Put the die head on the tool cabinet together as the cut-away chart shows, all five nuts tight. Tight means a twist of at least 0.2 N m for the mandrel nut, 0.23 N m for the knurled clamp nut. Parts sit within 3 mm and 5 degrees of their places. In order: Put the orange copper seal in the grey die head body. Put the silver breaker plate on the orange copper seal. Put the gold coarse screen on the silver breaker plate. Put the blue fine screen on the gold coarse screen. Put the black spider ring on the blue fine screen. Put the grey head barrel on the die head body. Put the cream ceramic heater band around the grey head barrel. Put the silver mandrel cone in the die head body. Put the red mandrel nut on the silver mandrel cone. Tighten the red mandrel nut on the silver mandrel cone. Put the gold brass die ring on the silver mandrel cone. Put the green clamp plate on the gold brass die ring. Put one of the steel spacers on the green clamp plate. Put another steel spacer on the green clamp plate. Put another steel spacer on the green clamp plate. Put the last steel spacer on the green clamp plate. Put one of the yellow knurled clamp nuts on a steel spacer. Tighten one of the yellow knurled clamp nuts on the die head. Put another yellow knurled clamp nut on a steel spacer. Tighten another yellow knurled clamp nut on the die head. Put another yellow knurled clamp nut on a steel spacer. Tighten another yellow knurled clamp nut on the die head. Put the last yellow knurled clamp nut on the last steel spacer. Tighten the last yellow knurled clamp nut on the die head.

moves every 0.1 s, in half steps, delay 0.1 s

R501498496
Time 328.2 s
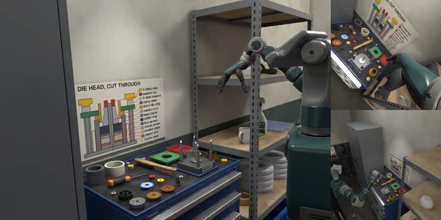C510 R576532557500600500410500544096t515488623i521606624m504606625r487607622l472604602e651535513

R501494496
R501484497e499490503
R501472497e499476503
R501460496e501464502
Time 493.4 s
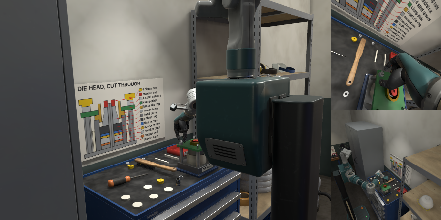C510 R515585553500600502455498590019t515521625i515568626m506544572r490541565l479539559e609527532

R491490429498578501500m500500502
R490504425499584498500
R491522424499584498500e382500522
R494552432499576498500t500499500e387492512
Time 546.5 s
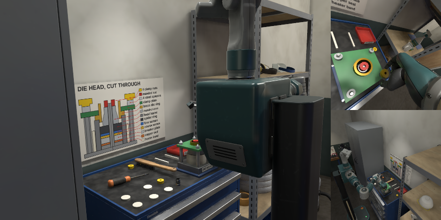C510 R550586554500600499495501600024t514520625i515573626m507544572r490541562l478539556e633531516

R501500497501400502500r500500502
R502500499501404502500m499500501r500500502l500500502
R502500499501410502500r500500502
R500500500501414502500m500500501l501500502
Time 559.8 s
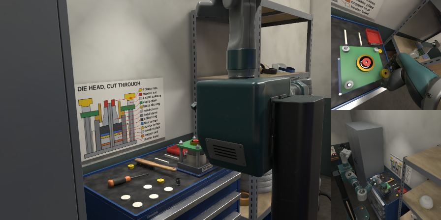C510 R550587554501600499485501599023t514521624i515573625m506544572r490541563l479539558e635531514

R500498500501410504500
R500498500501414502500r500499501
R500498500501416502500r500499501
R500498500499416503500
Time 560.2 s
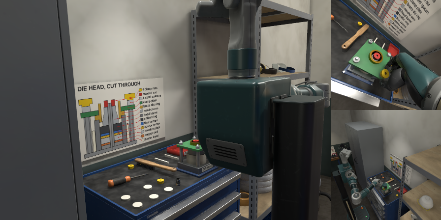C510 R550587554501600500427501568023t514521624i515573625m506544574r490541565l478539560e643534505

R499498498499416503500t501500500
R499498498501412502500
R499498498500408500500
R499500498500400500500
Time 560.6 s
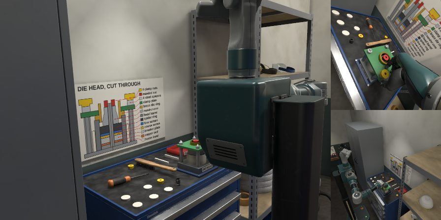C510 R550587554500600500401500514023t515521624i515573625m506544574r490540566l478539560e641533507

R497500497500392500500
R499498496500386500500
R499498496500384500500
R501498496500384500500
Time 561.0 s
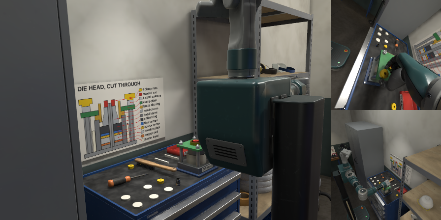C510 R550587554500600500419500442023t515521624i515573625m506544574r490540566l478539560e629529520

R501498496499386498500e407468553
R502500495501386497500
R501498497501386497500
R502500495501384497500e429484528
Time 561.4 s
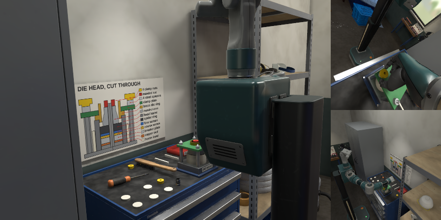C510 R549587554499600500488500401023t515521624i515573625m506544574r490540566l478539560e611523531

R501498497501384497500t500499500
R501498497501412497500t500505500i500495500
R501500497501452497500t500510500i501490500
R503498497502482499500t500505500i501495500l501500499
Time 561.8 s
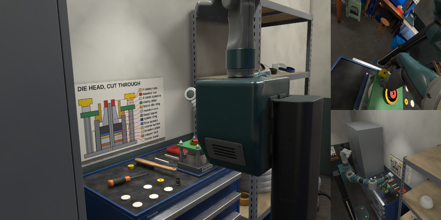C510 R549587554499600499560500420022t515521624i515572625m506544574r490540566l478539560e600521535

Rt500499500i500499500l501500500
Rt500504499i500495499
Rt501513497i501486496m500500497r500500497l500500498
Rt502522494i503479493
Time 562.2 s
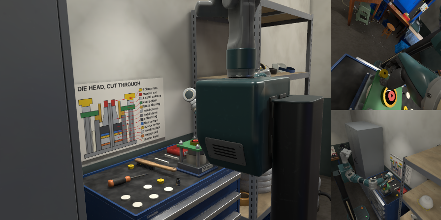C510 R550587554499600500566500425014t515526624i515567625m506544574r490540566l479539560e600521535

R499500498500528500500t504532488i506469487m500500497r500500497l501500497
R499500498500572500500t504536484i507465483m500500497r500500497l501501497e518506496
R499500498500604500500t504537483i507464482m500500497
R499498496500614500500t505536484i507465483m500500497r500500497l500500498
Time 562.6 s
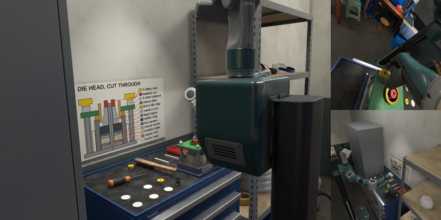C510 R550587554500600500538500407011t514529624i515565625m507544569r490540561l479540556e604522534

R501498496500614500500t505533486i506466485m500500497r500501497l500500498
R501500496500614500500t505531488i505469487m500500497l500500498
R499500498500614500500t505528489i504472488m500500497r500501497l500501498
R501500497501614502500t506525491i504475490m500500497r500501498l500501498
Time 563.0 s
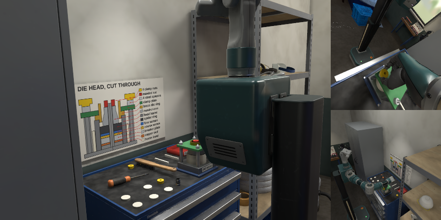C510 R550587554501600500467500406011t513529624i516565625m507544566r490541559l479540553e615525529

R501502496501612502500t506522492i501477491m500501498
R502500495500612500500t508522493r500501499l500501499e581528430
R501500496502610499500t509525491i500475490m500501499r500501499
R499502496502604499500t507525491i504476491e558528436
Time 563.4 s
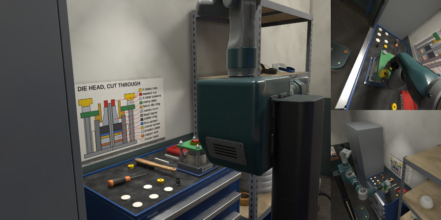C510 R550587554500600499405500469012t513528624i515565625m507545563r490542556l478541551e636531513

R501502496501598502500t506523493i504479493r499501499
R501500496501592502500t505522493i504480493
R500500494502586499500t504521493e519506472
R498502494501584497500t504520494i502480493
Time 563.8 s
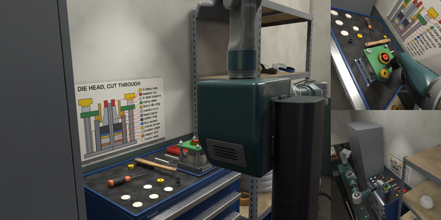C510 R550587555499600499407500538012t515528624i516565625m507545563r490543556l478542551e643533504

R498502494499584498500t505521493i502479492
R498500494499584498500t505523493i503478492
R498500494501590497500
R498500494501596497500
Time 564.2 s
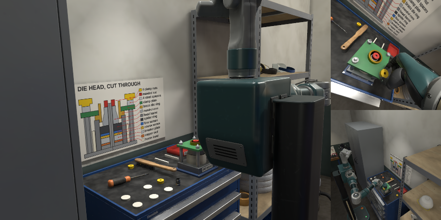C510 R550587555499600499446501584012t515528624i515565625m507545563r489543556l478542551e641532507

R498500494501602497500
R496500495501608497500
R497500497501612496500
R497500497501614496500
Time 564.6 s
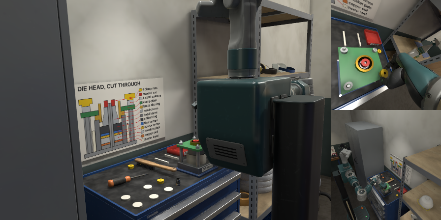C510 R550587554498600499508501600012t515529624i516565625m507545563r489543556l478542551e631529518

R497500499499614496500
R497500499499614496500e406470547
R497500499499616496500
R497500499501614496500t506521493i503480493e431482527
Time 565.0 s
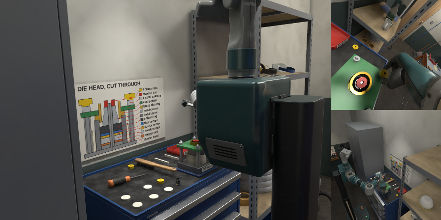C510 R550587554499600500584501554012t514528624i516565625m507545563r489543556l478542551e607524533

R497500497499588498500t503510497i501490497
R499500498499546498500t500499500i499500500
R499500498499490498500i499500500
R499500496499438498500t501498500i501501500e523492492
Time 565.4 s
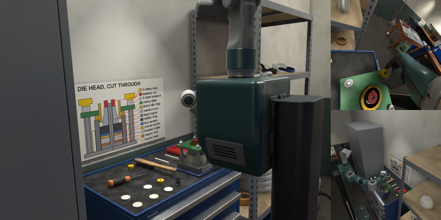C510 R550587555499600500600501507014t513527624i515567625m507545563r489543556l478542551e602524535

R500498494500406500500t501498500i501501500
R500498494502398499500t500496500i501501500
R501498496502398499500t500494500i500504499m500499505r500499502l500500502
R499498496500398500500i500505500m500499506r500498506l500499504
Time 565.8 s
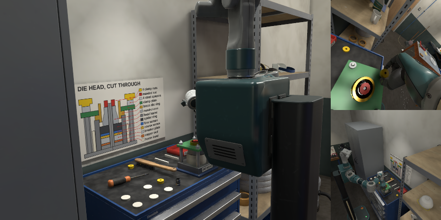C510 R550587554500600500581500559017t514525624i516569626m507545563r489543556l478542551e609523532

R501498496500398500500i500503500m500500506r500499505l501497504
R501498496501398502500m500500506l501498505
R501498497501398502500m500499505r501498503l500500503
R501498497503398501500m499499504r501498504l500501503
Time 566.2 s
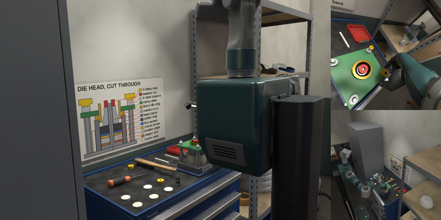C510 R549587554500600499520501598024t514520624i516574625m507544570r490541561l478539556e627528521

R501500497503400501500l501500502e572530423
R499500498501402502500m500500501r500501503
R499498498499406503500i499500500e539504454
R500498500501414502500
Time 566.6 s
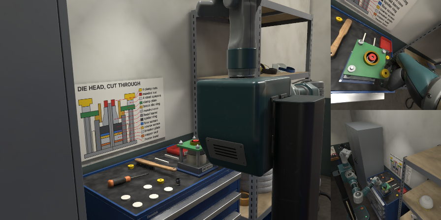C510 R549587554501600500442500582023t514520624i516573625m506543574r490540566l479539559e642533506

R500498500501424502500t501502500i500498500
R498498501499454503500t501504500i500495500
hold
R499500498500500500500t500504500i500495500
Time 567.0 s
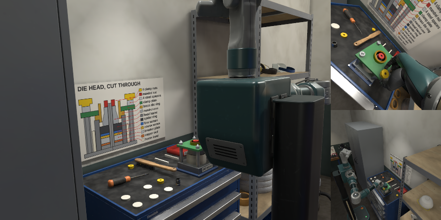C510 R549587554500600500413500550019t515523624i515571625m506543574r490540566l479539559e643532505

R501500496500504500500i500495500
R501500496500504500500t500503500i500495500
R501498496500504500500t500503500i500498500
Rt500499500
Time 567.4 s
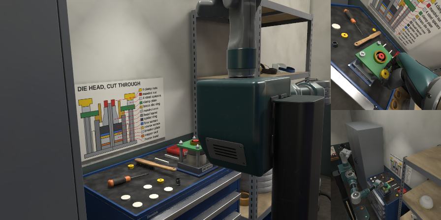C510 R550587554500600500414500551015t515525624i515567626m506543574r490540566l479539559e643532504

Rt501513497i502484496m500500499r500500498l500500499
Rt503528490i505470488m500500497r500500497l500500497
Rt504538483i507462480
R501500496500506500500t504537484m500500497r500500497l501500497
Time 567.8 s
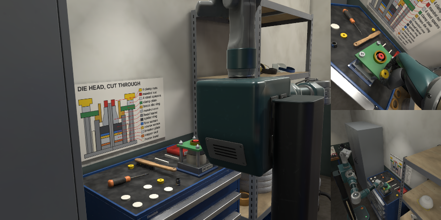C510 R549587554500600500415500552011t515527624i515564625m507543572r490540564l479539557e643532504

R501500496500530500500t504537483i508462480m500500497r500500497
R500500494499556498500m500500497l501501498
R501500496499570498500m500500497r500500497l500500498
R501500497500574500500
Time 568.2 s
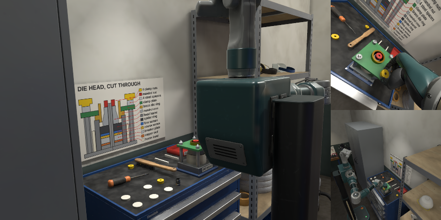C510 R549587554500600500427500568010t512529623i516564625m507543569r491540561l479540555e643532505

R501498497502574499500t509537484m500500497r499500497l500500498
R501498497502574499500
R501498497500574500500m500500497r500501498l500501498
R501498497500570500500
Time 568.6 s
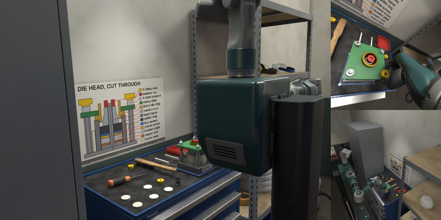C510 R549587554500600500471500596010t511528623i516564625m507543565r490540558l479540552e638530511

R501498496499546498500
Rt511537483i507463481m500501499r499501499l500501499
hold
hold
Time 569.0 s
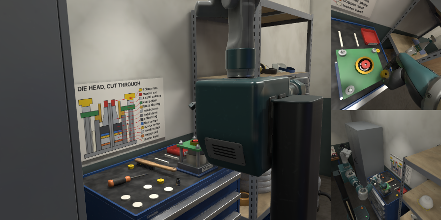C510 R549587555500600500505500600010t510529623i516564625m507544563r490541557l478541551e631529518

R501498496500524500500t512537483r500502499
R501498496500550500500
R501498496500562500500
R501498496500560500500
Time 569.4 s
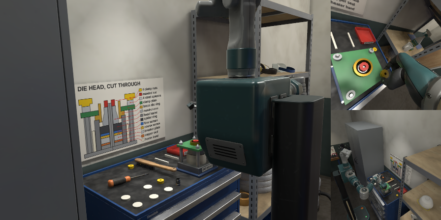C510 R549587555500600500527500596011t512528623i516564625m507544563r490543556l478542550e624528523

R501498496499538498500
R501498496499516498500t514537483m500501500
hold
hold
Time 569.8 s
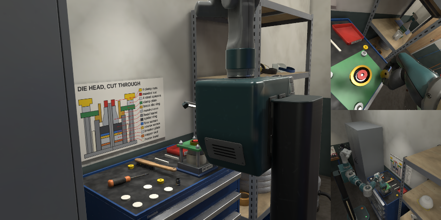C510 R549587555500600500548500588011t509529623i516564625m507545563r490543556l478542550e620528526

R500498494500514500500t516537482
R500498494500528500500
R501498496498534501500
R501498496498532501500
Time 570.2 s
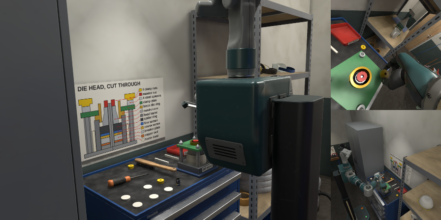C510 R550587555500600501556500583011t510529623i517564625m507545563r490543556l478542550e617528528

R501498496500522500500t517538482i506464481
hold
hold
Rt514529490i503472488e497486503
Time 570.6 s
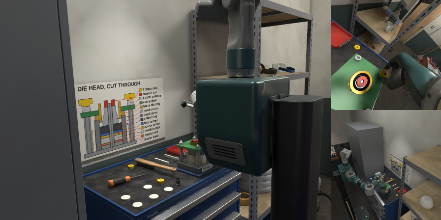C510 R550587555500600501567500574011t510529623i517564625m507545563r490543556l478542550e614528530

R499498496498504501500t505510498i500490497
R499498496498506501500t500499500i499500500
R499494496500506500500t500499500i499501500
R501476496t501498500i499502500
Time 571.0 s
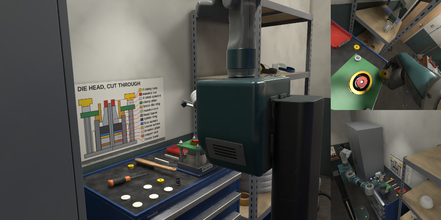C510 R550587555500600500569500573012t509528624i518565625m507545563r490543556l478542550e614527530

R495456493500498500500t501498500i500502500
R477440483500486500500t501494500i499505500m500499502r500499501l500499501e496478501
R454440472500472500500t503496500i499504500m500499505r500499502l500499503
R427474457500458500500t504495501i499506500m500500506r500498506l501498506
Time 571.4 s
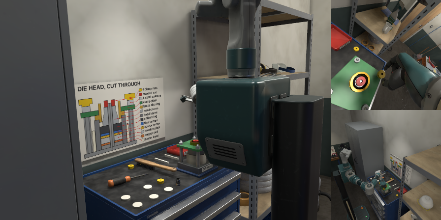C510 R547578553500600500565500576019t510523624i517570626m507545564r490542556l478541551e611523531

R410518446500446500500t504498501i499502500m500500506r500499504
R404542441500442500500t502498501i499502500m499500505r500497504
R406546441500440500500t501499500i499501500m499499505r500498503l500500502
R406546441500440500500t501499500m500499503r500499503e437504519
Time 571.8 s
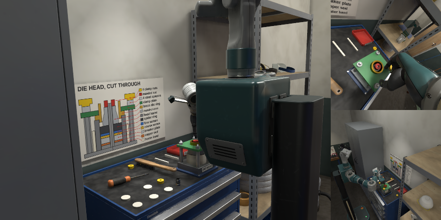C510 R528581542500600500532500595024t514520625i515573626m506544572r490540562l479539556e598524536

R406546441501440502500i500501500l500500502
R405544437501440502500r500500502
R404544435498442501500i500501500r500501502l500500502
R403546440499442503500e430512506
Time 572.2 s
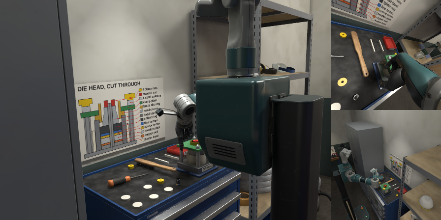C510 R508591530501600500489500599025t515519625i515575626m506543574r490539565l478539559e583527539

R409554444501444502500
R430570455501456502500
R453584470501470502500
R476574486499484503500
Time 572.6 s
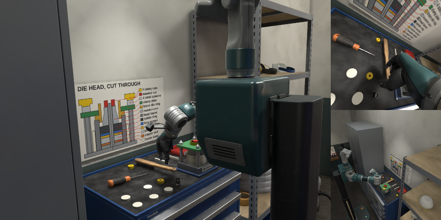C510 R493601521501600500457500591025t515519625i515575626m506543574r490540566l478539560e572530539

R492554495
R499530498e497512499
R501514497
R499504498
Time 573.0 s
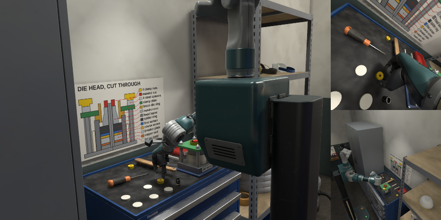C510 R489614519500600499451500587025t515519625i515575626m506543574r490540566l478539560e568536539

hold
hold
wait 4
R502500499
hold
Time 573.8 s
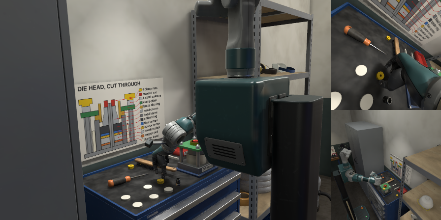C510 R489614519500600500451500587025t515519625i515575626m506543574r490540566l478539560e568536539

hold
hold
R499512492
R498526490
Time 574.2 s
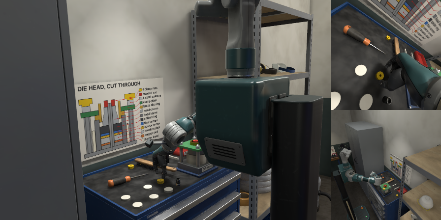C510 R489614519500600500451500587025t515519625i515575626m506543574r490540566l478539560e568537538

R499532492
R500526494t500504500i500496500
R501516496t500509500i500490500
R499508496t500513500i500487500
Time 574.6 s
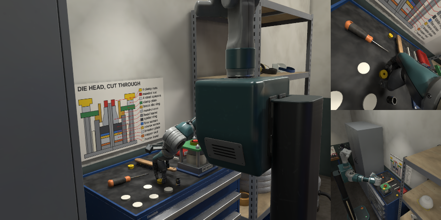C510 R489620518500600500451500587024t515520625i515574626m506543574r490540566l478539560e567540538

Rt500506499i500493499l501500499
Rt501513496i502487496m500500497r500500497l501500498
R501500497t502520493i503480492l501500497
Rt502522493i503480493m500500497r500500497
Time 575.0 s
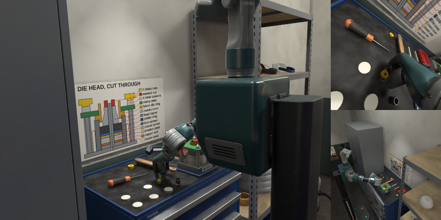C510 R489621518500600500451500587012t515527624i515565625m507543572r490540564l479539558e567541538

R501494497i503480493m500500497r500500497l501500497
R501476497502498499500m500500497r500500497
R503456503502494499500m500500497r500500497l500500498e517468506
R516438522500476500500m500500497r500500497l500500498e558446508
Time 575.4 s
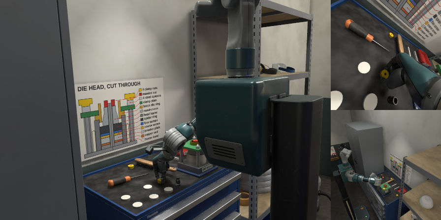C510 R489619519500600500451500587011t514528624i515565625m507544569r490540561l479539555e567540538

R533426543500454500500
R547420557500440500500t503522493m500500497r500501498l500501498
R549420563500434500500
R545426560500436500500e617452470
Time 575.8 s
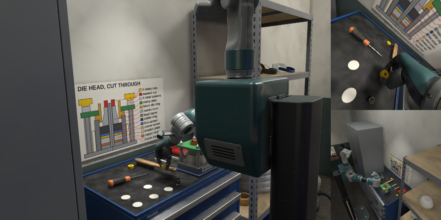C510 R497603528500600500424500566011t514528624i515565625m507544565r491540558l479540553e593526537

R539434554500444500500m500501498r499501499l500501499e593460470
R534440547500448500500
R534442547500450500500
R535442549500450500500r500501499l500501499
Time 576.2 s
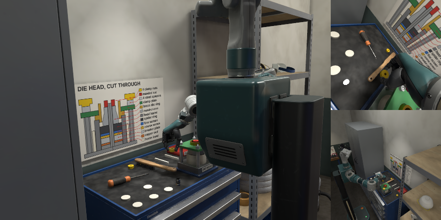C510 R505590540500600500405500530012t514528624i515565625m507545563r490541557l478541552e609520531

R532440548500448500500
R534450547500446500500
R534466547500446500500
R524498532500460500500
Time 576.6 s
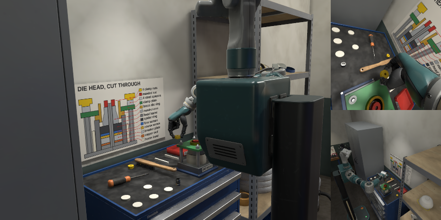C510 R511580550500600500400500499012t514528624i515565625m507545563r490542556l478542551e613520530

R510526511500480500500
R504530499
R501516496
R501504496
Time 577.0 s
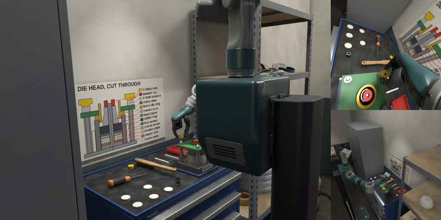C510 R515583555500600500402500481012t514528624i515565625m507545563r490542556l478542551e612522530

hold
hold
R498500494502500499500
R497502491504500499500
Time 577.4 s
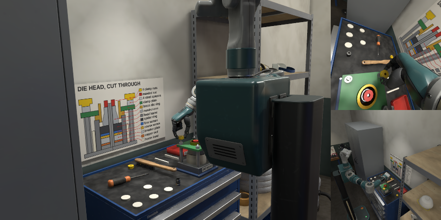C510 R515583554500600500402500481012t514528624i515565625m507545563r490542556l478542551e612522530

R497504492504500499500
R500506494
R501508496
R501508496
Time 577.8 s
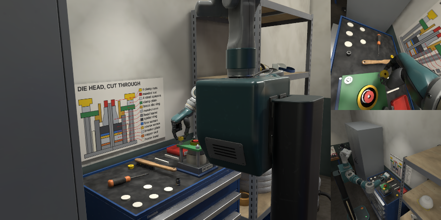C510 R514585554501600502402501481012t515528624i515565625m507545563r490542556l478542551e612522530

R499506496
hold
hold
R499502496500530500500
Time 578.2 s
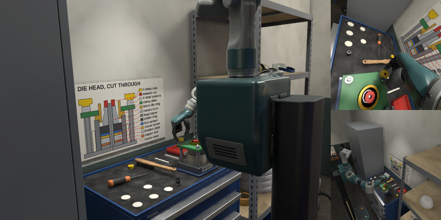C510 R514585554501600502402501481012t515528624i515565625m507545563r490542556l478542551e612522531

R499502496502560499500t503523492r500501500
R501500496500576500500
R501502496500578500500
R501502497500576500500
